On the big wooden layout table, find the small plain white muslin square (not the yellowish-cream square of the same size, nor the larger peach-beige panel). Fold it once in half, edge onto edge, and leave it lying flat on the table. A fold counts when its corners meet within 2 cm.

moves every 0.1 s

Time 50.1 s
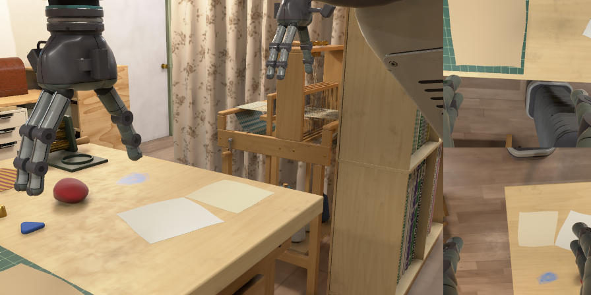C515 R537521485500600500442500419126t500425646i512574647m488574647e628484501 L461539377500600500558500581126t500575645i512426647m488426647e517482299

R502499500 L502498500
R496501497500498500500t500506500i500494500m500494500
R488505493500494500500t500512500i500489500m500489500
R477510488500489500500t500511500i500489500m500489500
R467514484500485500500t500509499i500490499m500490499
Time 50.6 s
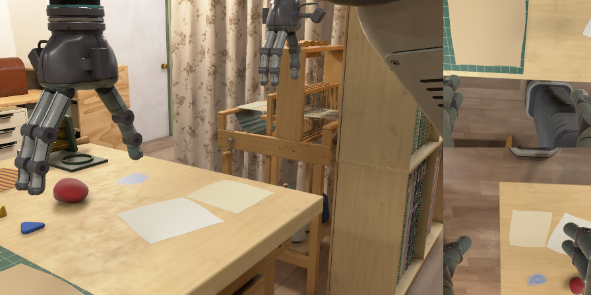C515 R529525481501600500452500412108t500437646i512562647m488562647e622485499 L461539377500600500558500581126t500575645i512426647m488426647e517482300

R461518481500482500500t500507500i500489500m500489500 L500499499
R459520480500481501500t500506500i500489500m500489500
R459522480500481501500t500506500i500488500m500488500
R459523480500480501500t500506500i500489500m500489500
R461524480500481501500t500507500i500489500m500489500
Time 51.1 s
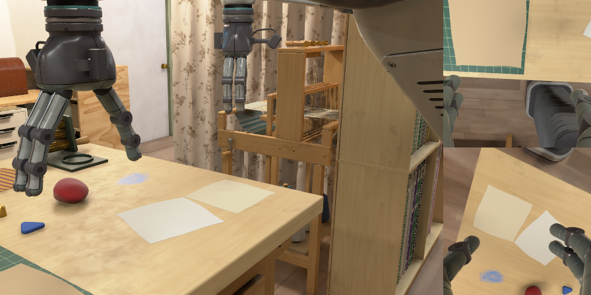C515 R506537470501600500487500401082t500446646i512545647m488545647e599492491 L461539376500600500558500581126t500575645i512426647m488426647e517482299

R462526481500481501500t500508500i500488500m500488500
R463528482500481501500t500509500i500488500m500488500
R464530482499480501500t500509500i500490500m500490500
R466533483500480501500t500509500i500495500m500495500
R469535485500481501500t500509500i500496500m500496500
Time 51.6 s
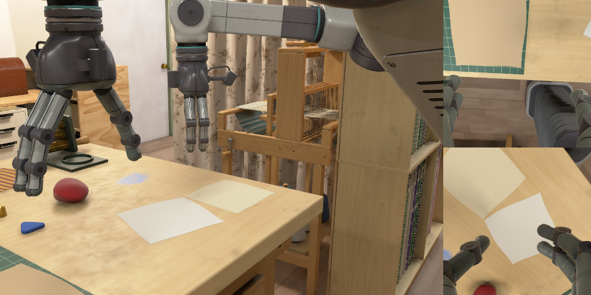C515 R485555460501600499524499403055t500459646i512532647m488532647e579505477 L461539376500600500558500581126t500575645i512426647m488426647e517482299

R473538487500481501500t500511500
R477541489500481501500t500508498i500491498m500491498
R484539492500483501500t500502500i500499500m500499500
R492534495500486501500t500504500i500499500m500499500
R497527497500489501500t500501501i500504501m500504501
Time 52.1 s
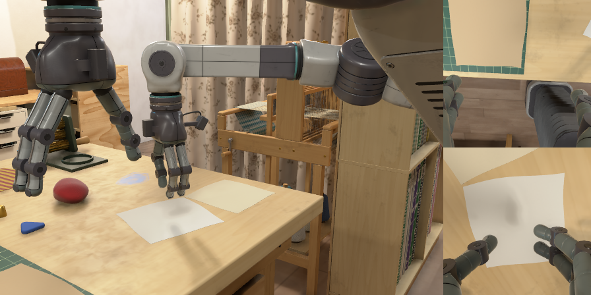C515 R474576455501600499553498415042t500469646i512528647m488528647e569520466 L461539376500600500558500581126t500575645i512426647m488426647e517482299

R500519499500493501500i500502500m500502500
R501511500500496501500i500502500m500502500
hold
hold
hold
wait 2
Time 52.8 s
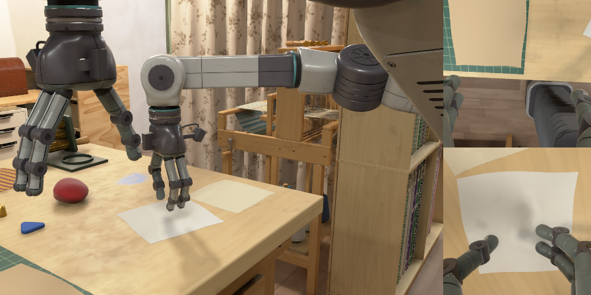C515 R474580455501600499558499418044t500469646i512530647m488530647e568523466 L461539376500600500558500581126t500575645i512426647m488426647e517482299

R505497500
hold
R504497501
hold
hold
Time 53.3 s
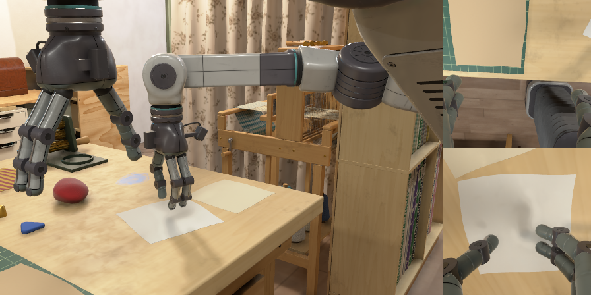C515 R475580455501600499558499418044t500469646i512530647m488530647e569522467 L461539376500600500558500581126t500575645i512426647m488426647e517482299

hold
R503500500
R503502500
R502503500
R502503500
R503503500
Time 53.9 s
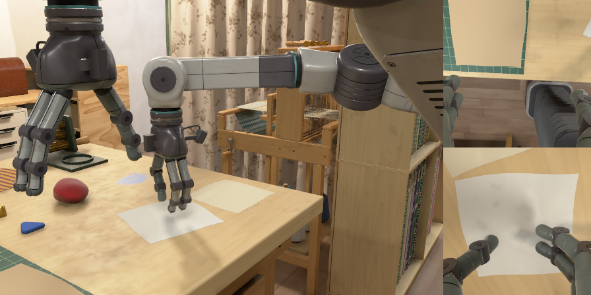C515 R474581455501600499558499418044t500469646i512530647m488530647e569523467 L461539376500600500558500581126t500575645i512426647m488426647e517482299

R503504500
R503504500
R502504500
R502504501
R503504500
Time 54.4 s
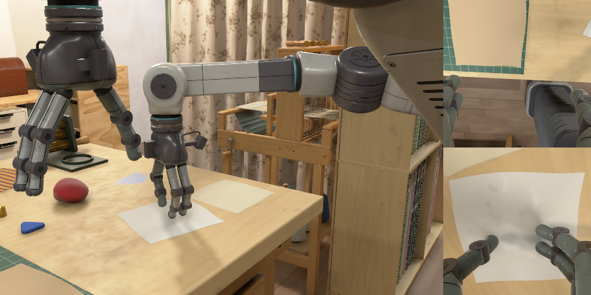C515 R475584455501600499558499418044t500469646i512530647m488530647e569524468 L461539376500600500558500581126t500575645i512426647m488426647e517482299

R503504500
R502504500
R502505500
R503504500
R503498500
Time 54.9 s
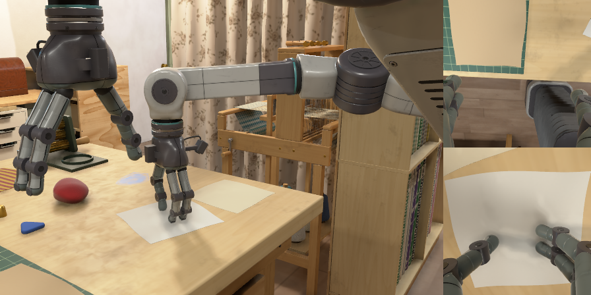C515 R475586455500600499557499418044t500469646i512530647m488530647e569525469 L461539376500600500558500581126t500575645i512426647m488426647e517482299

hold
hold
hold
hold
hold
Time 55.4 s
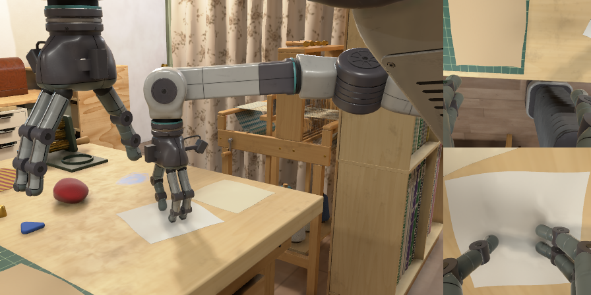C515 R475586455501600499558499418044t500469646i512530647m488530647e569525468 L461539376500600500558500581126t500575645i512426647m488426647e517482299

R502501500
R502503500
hold
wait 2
R503499499
R503495499t500499500
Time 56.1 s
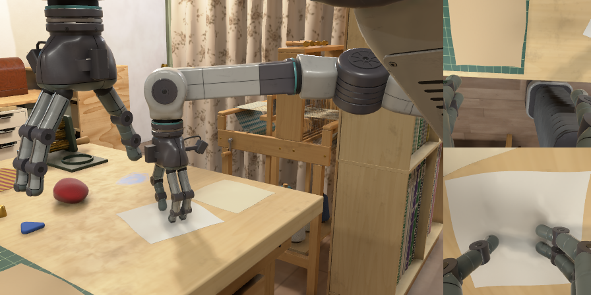C515 R475586455500600499557499418044t500469646i512530647m488530647e569525468 L461539376500600500558500581126t500575645i512426647m488426647e517482300

R503491500
R503488500
R503491500
hold
hold
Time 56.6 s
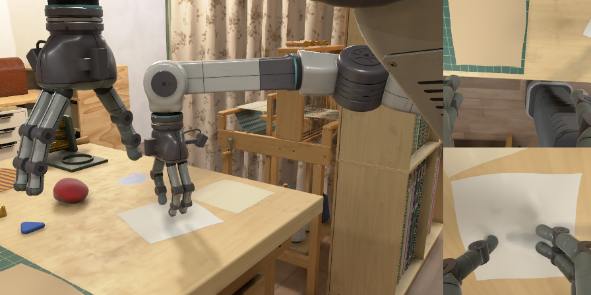C515 R475583455500600499558499418044t500468646i512530647m488530647e569523468 L461539376500600500558500581126t500575645i512426647m488426647e517482299

hold
hold
hold
R502500499
R502502499
R502503499
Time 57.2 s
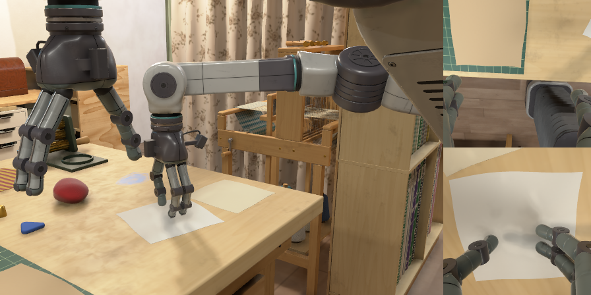C515 R475584455501600499558499418044t500468646i512530647m488530647e569524468 L461539376500600500558500581126t500575645i512426647m488426647e517482299

R502503499
R502503498
R502504498
R502504499
R502504500
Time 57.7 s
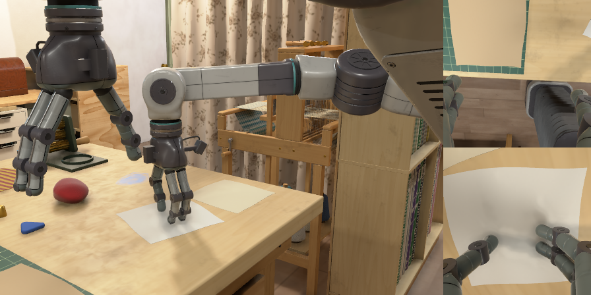C515 R474586454501600499558499418044t500469645i512530647m488530647e568525467 L461539376500600500558500581126t500575645i512426647m488426647e517482299

R503498500
R503498500
hold
hold
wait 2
R502501500
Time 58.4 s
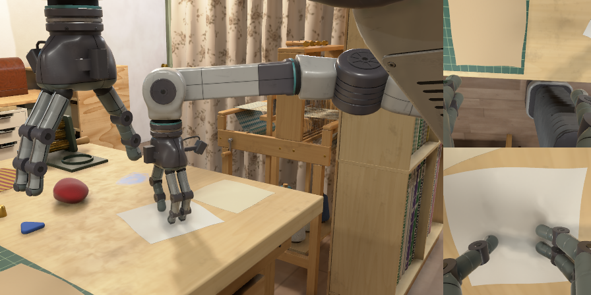C515 R474586454501600499558499418044t500469645i512530647m488530647e568525468 L461539376500600500558500581126t500575645i512426647m488426647e517482299

R502503500
hold
hold
hold
R502503501t500501500i500499500m500499500
R501504502t500505499i500496499m500496499
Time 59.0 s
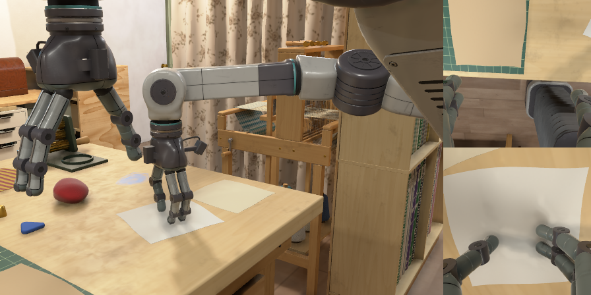C515 R474586454500600499557499418043t500470645i512530646m488530646e568525467 L461539376500600500558500581126t500575645i512426647m488426647e517482300

R501504502t500508499i500493499m500493499
R501504502t500509499i500492499m500492499
R501504502t500508499i500493499m500493499
Rt500507499i500494499m500494499
R502503501t500506499i500494499m500494499
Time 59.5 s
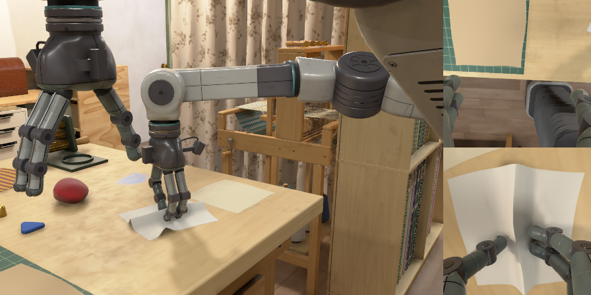C515 R473587455500600499557499418023t500480643i512521645m488521645e568526466 L461539376500600500558500581126t500575645i512426647m488426647e517482300

R501503501i500495500m500495500
R501503501t500504500i500496500m500496500
R502503502t500503500i500496500m500496500
R502503502t500503500
R502503502t500503500i500497500m500497500
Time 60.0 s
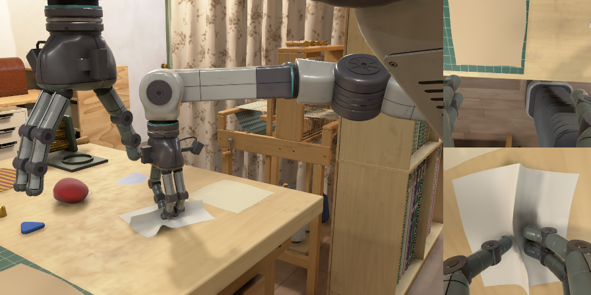C515 R473587456500600499558499418012t500486642i512515644m488515644e567527465 L461539376500600500558500581126t500575645i512426647m488426647e517482300

R502503502t500503500i500497500m500497500
R502502502i500497500m500497500
R502501501t500502500i500497500m500497500
R502498501t500502500
R503496500i500498500m500498500
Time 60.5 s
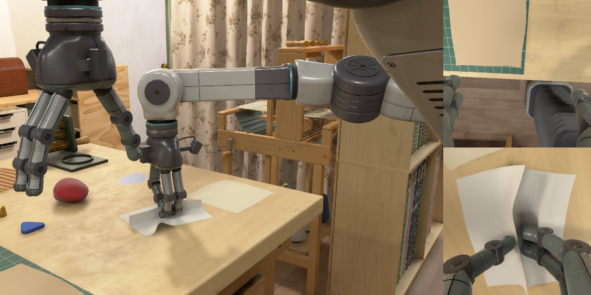C515 R472587457501600499558499418004t500490642i512511644m488511644e567528464 L461539377500600500558500581126t500575645i512426647m488426647e517482300

R503493500t500502500i500498500m500498500
Rt500502500i500498500m500498500
Rt500502500i500498500m500498500
Rt500502500i500498500m500498500
Rt500502500i500498500m500497500
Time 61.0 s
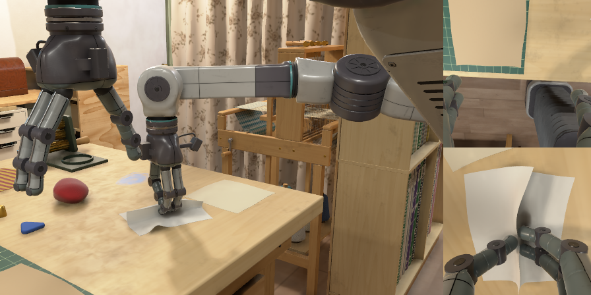C515 R472585457501600499558499418000t500492642i512509644m488509644e567527464 L461539376500600500558500581126t500575645i512426647m488426647e517482299

R503498500i500498500
R504492500t500502500i500497500
R504485500t500503500m500497500
R503478500i500497500
R503473499501500500500t500503499
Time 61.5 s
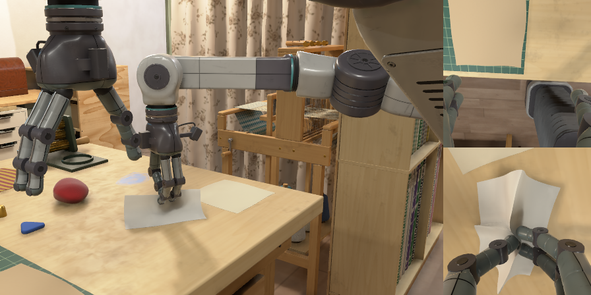C515 R472579457501600499557499418000t500494643i512507645m488507645e567525463 L461539376500600500558500581126t500575645i512426647m488426647e517482299

R503473499t500504498i500496499m500496499
R504477500
R503483501500500501500
R503489500
R504494500t500505498
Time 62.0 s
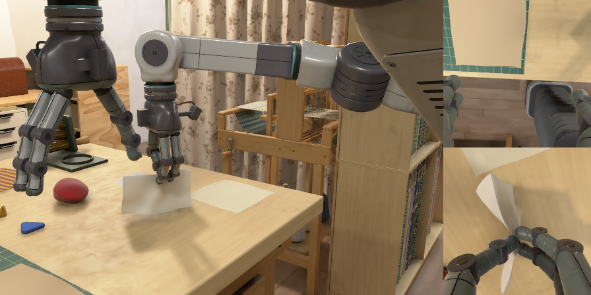C515 R472569457500600500558500418000t500493643i512506645m488506645e566522459 L461539376500600500558500581126t500575645i512426647m488426647e517482299

hold
hold
Rm500496498
Ri500496499
hold
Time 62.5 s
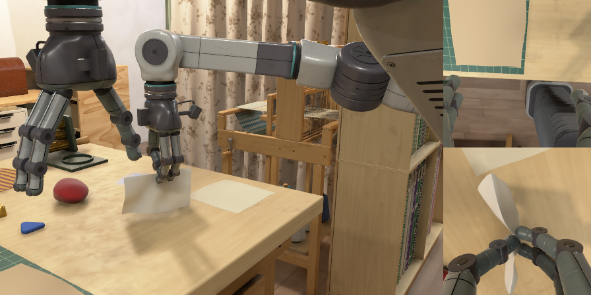C515 R472569457500600500558500418000t500493643i512506645m488507645e566522459 L461539376500600500558500581126t500575645i512426647m488426647e517482299

R505500500
hold
hold
hold
hold
hold
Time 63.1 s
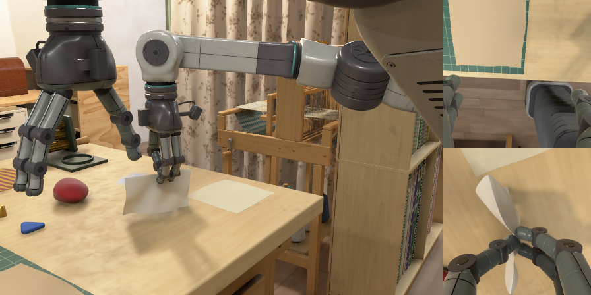C515 R472569457500600500558500418000t500493643i512506645m488506645e567521460 L461539376500600500558500581126t500575645i512426647m488426647e517482299

R508505494
R513512487
R516514484
R517515481
R517514479503500502500
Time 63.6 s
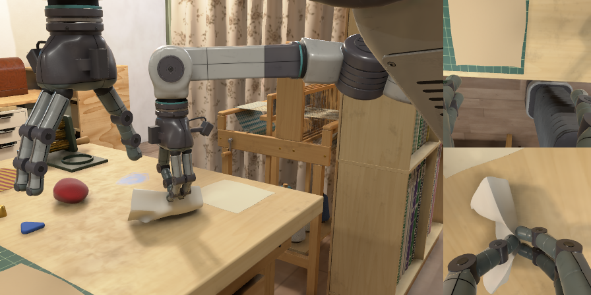C515 R478577449499600501558501418000t500493643i512506645m488506645e571518470 L461539377500600500558500581126t500575645i512426647m488426647e517482299

R516513478507500505500
R516511479511500507500
R516511480514500509500
R515510482515500511500
R514509483515500511500
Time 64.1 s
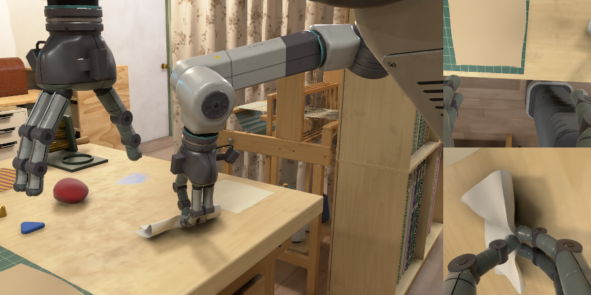C515 R486584438483595524555530422000t500493643i512506645m488506645e575508472 L461539376500600500558500581126t500575645i512426647m488426647e517482299

R511506487514500510500e500481481
R508504491514500509500m500496499
R505501495509500506500t500501499i500500499m500499499
Rt500493501i500507501m500506501
Rt500488502i500511501m500511501
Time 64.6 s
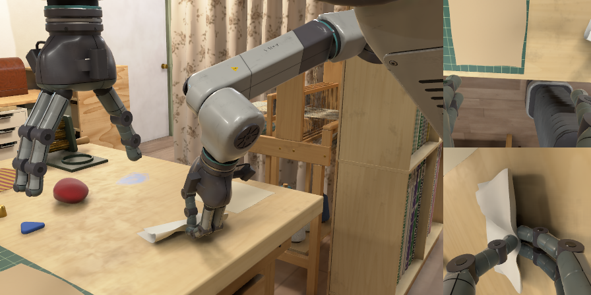C515 R488586435472588539551548428001t500490644i512509645m488509645e576500464 L461539376500600500558500581126t500575645i512426647m488426647e517482300

Ri500511502m500511502
Ri500507501m500507501
Ri500505501m500505501
Ri500505501
Rm500504501
R504499497i500505501m500505501
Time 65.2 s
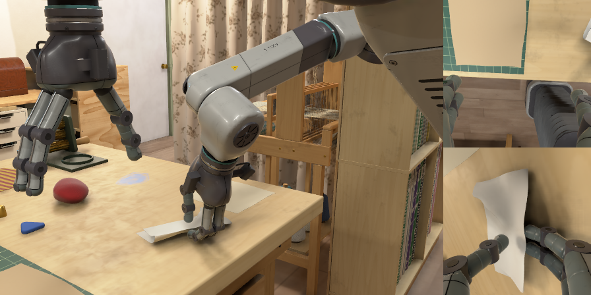C515 R488585435472588539551548428017t500481645i512516646m488516646e576500464 L461539376500600500558500581126t500575645i512426647m488426647e517482300

R506497493499500499500
R506491493494500496500
R504485495490498493500t500498500i500505501m500505501
R502481500492488492500i500501500m500501500
R501479503497477492500t500497500
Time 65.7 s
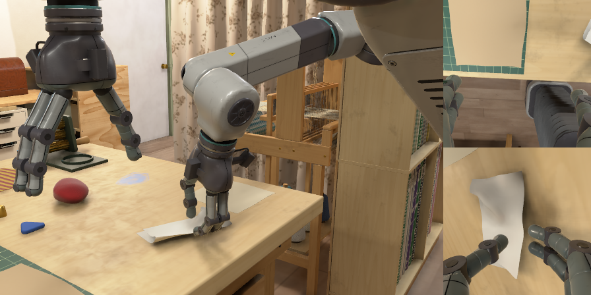C515 R490580432478594528560535428024t500480645i512521647m488521647e577501469 L461539376500600500558500581126t500575645i512426647m488426647e517482300

R499480506498472492500
R496484508498470492500t500497500i500501500m500501500
R495489510498470493500
R494492511499471493500t500498500i500502500m500502500
R493495513499471493500t500498500i500502500m500502500
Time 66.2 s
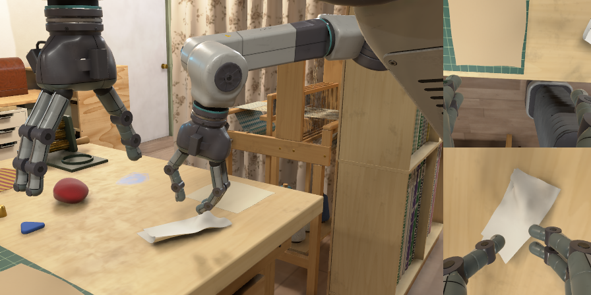C515 R487573437481597514593522471028t500477645i512522647m488522647e579505477 L461539376500600500558500581126t500575645i512426647m488426647e517482300

R494498511499471493500t500498500i500502500m500502500
R494500511499471492500t500498500i500502500m500502500
R494502511499471492500t500498500i500502500m500502500
R495505510498471493500t500498500i500503500m500503500
R496506508498472493500t500498500
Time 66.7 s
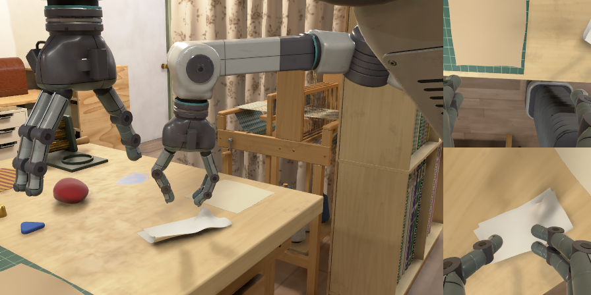C515 R483575442491600503597508524034t500474645i512525647m488525647e575514477 L461539376500600500558500581126t500575645i512426647m488426647e517482299

R497506506499471493500t500497500i500503500m500503500
R498506503499472494500
R500503502499484496500
R502500501500495499500
hold
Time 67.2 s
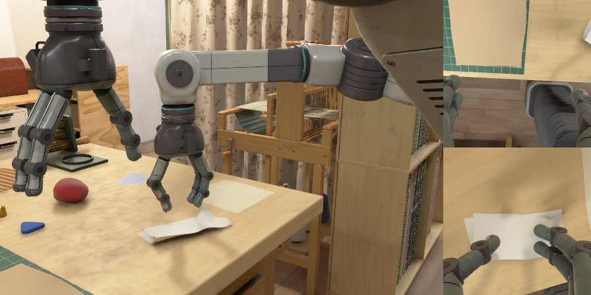C515 R481577444500600500582500558040t500471646i512528647m488528647e572519473 L461539376500600500558500581126t500575645i512426647m488426647e517482299

hold
R502499500500500500500
hold
R505499502
R511500506500500501500
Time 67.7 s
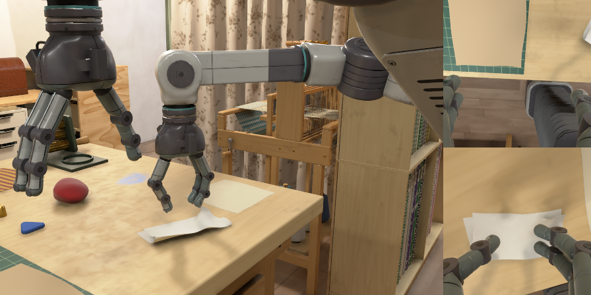C515 R482578444500600500582500558040t500471646i512528647m488528647e572519474 L461539376500600500558500581126t500575645i512426647m488426647e517482299

R516502509499500502500
R517506510
R514509508499500501500
R509512504
R505512501
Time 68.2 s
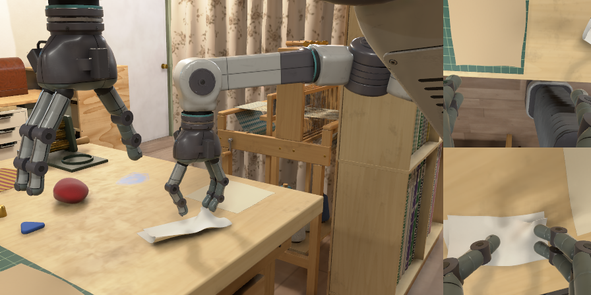C515 R488582448498600499581503558040t500471646i512528647m488528647e578519483 L461539377500600500558500581126t500575645i512426647m488426647e517482299

R503512501e498504499
R502510500
R502507500
R501506500t500497500i500503500m500503500
R499506499i500504500m500504500
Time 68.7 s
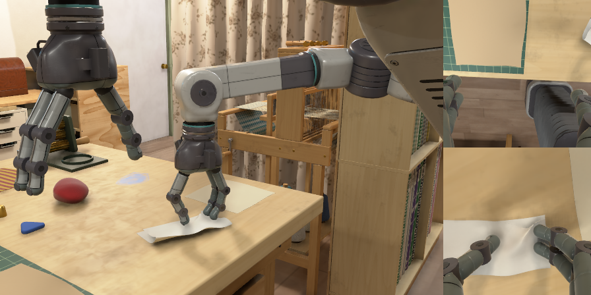C515 R489586449498600499582502558040t500470646i512528646m488528646e578520484 L461539376500600500558500581126t500575645i512426647m488426647e517482299

R498506498t500495500i500507500m500507500
R498506498t500496500i500508500m500508500
R498505498t500495500i500508501m500508501
R499505498t500495500i500509501m500509501
R499505498t500495500i500510501m500509501
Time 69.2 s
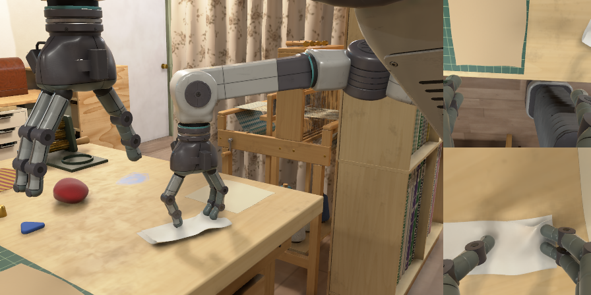C515 R487586447499600499582501558055t500464646i512536646m488536646e576520481 L461539376500600500558500581126t500575645i512426647m488426647e517482300

R499505498t500495500i500511501m500511501
R499505498500500500500t500495500i500511501m500511501
R499505498t500494500i500512501m500512501
R499505499t500494500i500511501m500511501
R499505499t500489500i500513500m500513500
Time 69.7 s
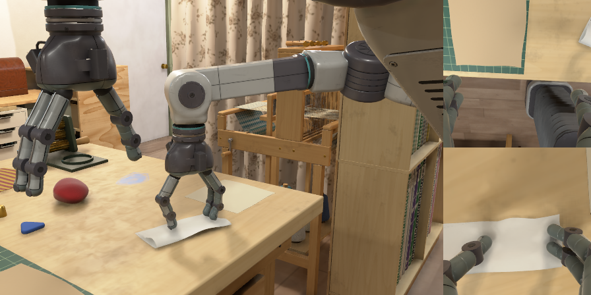C515 R485586446500600500582500558067t500460645i512544646m488545646e574521478 L461539376500600500558500581126t500575645i512426647m488426647e517482300

R499505499i500511500m500511500
R500505499t500492500i500512500m500512500
R500505499t500494500i500510500m500510500
R499505499t500491500i500511500m500511500
R499505498t500491500i500509500m500509500
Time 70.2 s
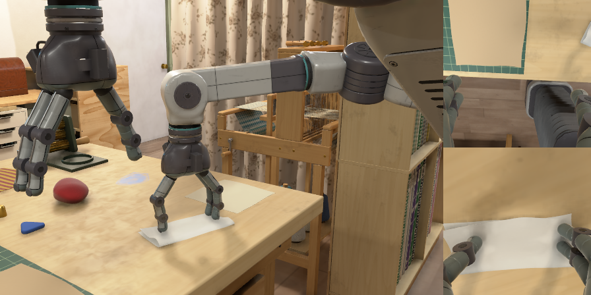C515 R484587445500600500582500558092t500448646i512557646m488557646e573522476 L461539376500600500558500581126t500575645i512426647m488426647e517482300

R499505499t500489499i500510499m500509499
R499505499t500489499i500509499m500508499
R499504499t500489498i500509499m500508499
R500501499
R501496500t500492499i500505500m500501500
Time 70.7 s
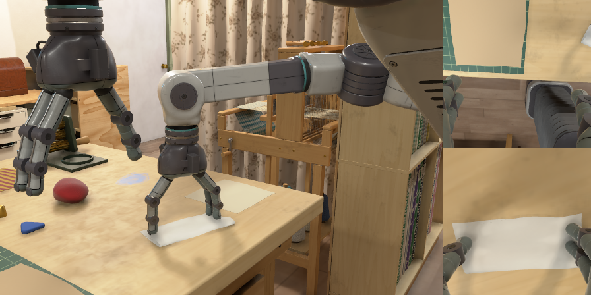C515 R482587444500600500582500558115t500435644i512567646m488568646e572522475 L461539376500600500558500581126t500575645i512426647m488426647e517482300

R502487500t500502501m500499501
R502478500t500514502i500490502m500491502
R502475500t500524502i500482503m500484503
R502479500t500501500i500495500m500495500
R502485500t500496501i500499500m500499500
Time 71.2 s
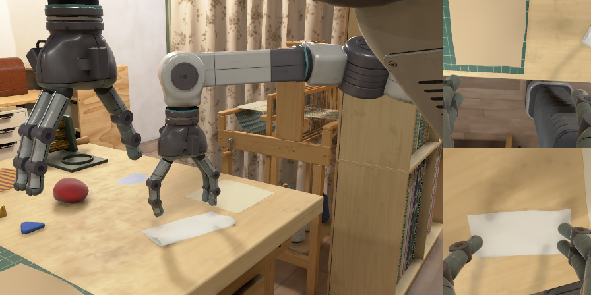C515 R482577444499600499581501558090t500449646i512556648m488557648e573518474 L461539376500600500558500581126t500575645i512426647m488426647e517482299

R501493500t500503501i500495500m500494500
Rt500496500i500500499m500500499
R502499500t500495498i500502499m500503499
Rt500493498i500505499
R502492501t500497499
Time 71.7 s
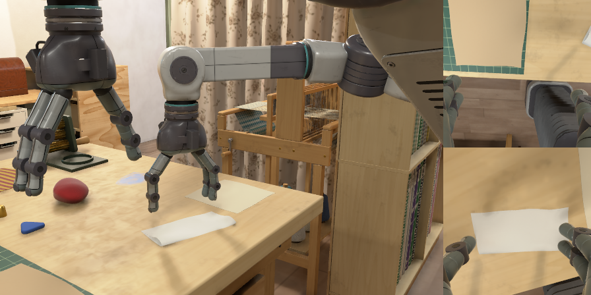C515 R482576444499600499581501558102t500440646i512559647m488559647e573518474 L461539376500600500558500581126t500575645i512426647m488426647e517482299

R501481501m500501500
R500469502
R499461504
R498462506
R498467506
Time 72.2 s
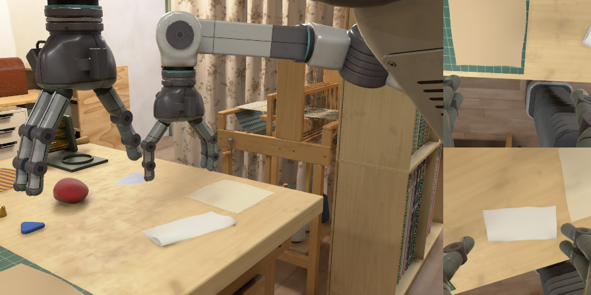C515 R481560446499600499582501558104t500439645i512560647m488560647e573512470 L461539376500600500558500581126t500575645i512426647m488426647e517482299

R500479504
R501489503
hold
hold
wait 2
R502499500
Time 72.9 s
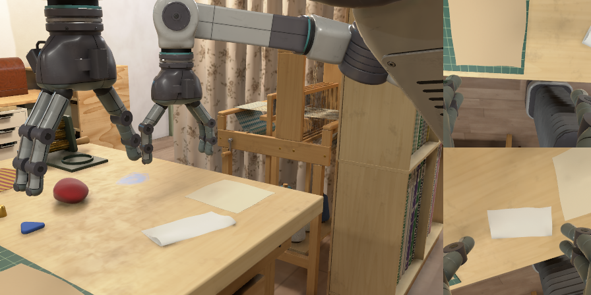C515 R480555447499600499581501558104t500439645i512560647m488560647e572511468 L461539376500600500558500581126t500575645i512426647m488426647e517482299

R501499500
R500499500
hold
hold
hold
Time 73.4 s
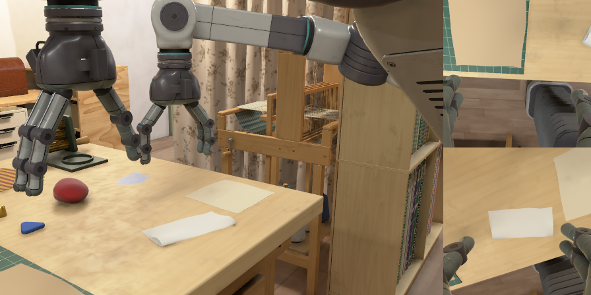C515 R479555447499600499582501558104t500439645i512560647m488560647e572511467 L461539376500600500558500581126t500575645i512426647m488426647e517482299

hold
hold
hold
hold
hold
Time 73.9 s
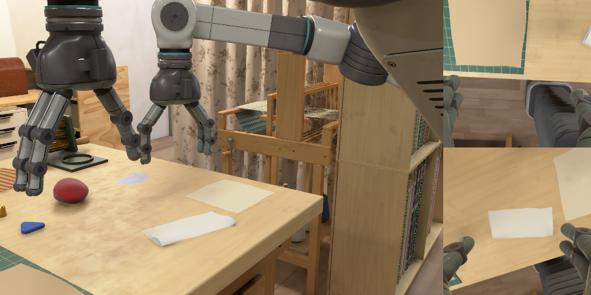C515 R479555447499600499582501558104t500439645i512560647m488560647e572511467 L461539376500600500558500581126t500575645i512426647m488426647e517482299

hold
hold
hold
hold
hold
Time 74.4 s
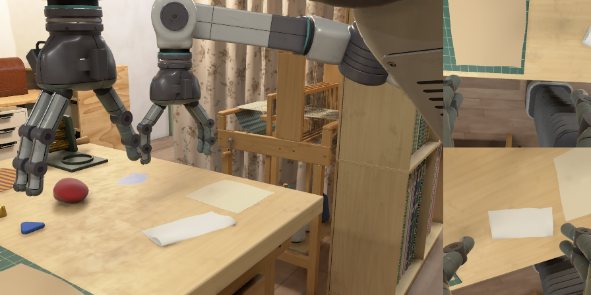C515 R479555447499600499582501558104t500439645i512560647m488560647e572511467 L461539376500600500558500581126t500575645i512426647m488426647e517482299

done
